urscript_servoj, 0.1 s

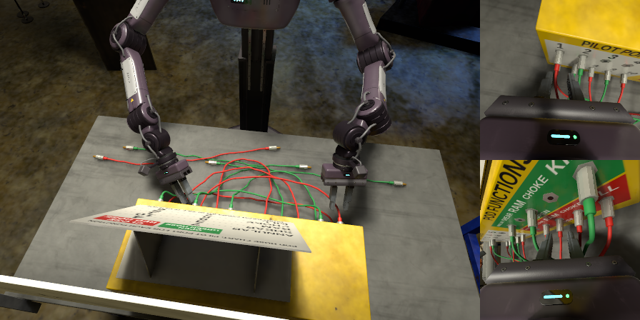R joints 36 38 -55 73 -26 -5 -78, 646 -135 102, 60 52 -61, 0 -76 -65, 27. L joints 24 37 -17 86 -50 -53 -104, 634 318 171, 57 7 -82, 12 -99 0, 27. Torso joints 869. Base. Camera 1022 102 956, -54 -9 -84, -15 99 -1
servoj([0.6335, 0.6637, -0.9660, 1.2730, -0.4453, -0.0840, -1.3576]) # right
rq_move(192) # right
servoj([0.4223, 0.6436, -0.2990, 1.5044, -0.8684, -0.9304, -1.8238]) # left
rq_move(192) # left
set_torso([0.869])
set_base([0.000, 0.000, 0.0000])

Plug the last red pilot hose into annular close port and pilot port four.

servoj([0.6375, 0.6651, -0.9654, 1.2712, -0.4537, -0.0803, -1.3550]) # right
servoj([0.3844, 0.5656, -0.2081, 1.5017, -0.8407, -0.9967, -1.9253]) # left
set_base([0.000, 0.000, -0.0004])
